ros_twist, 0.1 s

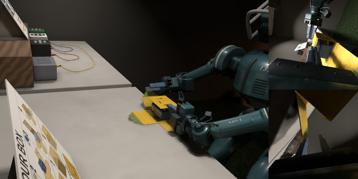R 541 -176 82, 100 0 0, 0 77 64, 38. L 539 6 65, 0 -100 0, -1 0 -100, 0. Base. Camera 1059 760 474, -40 -85 -36, -92 39 9

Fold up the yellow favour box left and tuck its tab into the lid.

right_twist: {linear: {x: 0.000, y: 0.000, z: 0.000}, angular: {x: 0.00, y: 0.00, z: 0.00}}
right_gripper: {position: 0.038}
left_twist: {linear: {x: 0.000, y: 0.000, z: 0.000}, angular: {x: 0.00, y: 0.00, z: 0.00}}
left_gripper: {position: 0.001}
cmd_vel: {linear: {x: 0.000, y: 0.000}, angular: {z: 0.00}}
